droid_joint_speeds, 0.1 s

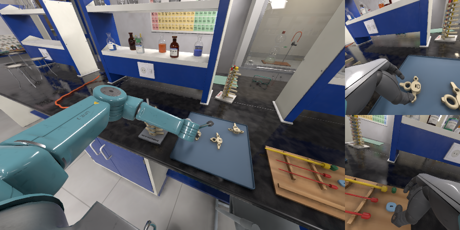R joints 78 66 -89 46 132 -43 -18, 564 -555 77, 11 42 -90, 97 -24 0, 25, tips 16 19 107, 16 74 108, 6 43 74. L joints 89 25 -110 100 32 -76 149, 567 95 54, 36 -34 -87, -69 -72 0, 29, tips 15 -16 125, 16 -77 126, 6 -44 74. Torso joints 359. Base. Head 23 40. Camera 129 34 526, 71 30 -64, 40 -92 0

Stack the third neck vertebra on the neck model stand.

[0.00, 0.00, 0.00, -0.01, 0.01, -0.01, -0.01, 0.74, 0.000, 0.000, 0.000, 0.000, 0.000, 0.000, 0.000, 0.000, 0.000, -0.06, -0.14, 0.02, -0.23, 0.01, 0.07, -0.05, 0.70, 0.000, 0.000, 0.000, 0.000, 0.000, 0.000, 0.000, 0.000, 0.000, 0.000, 0.000, 0.000, 0.00, 0.00, 0.00]
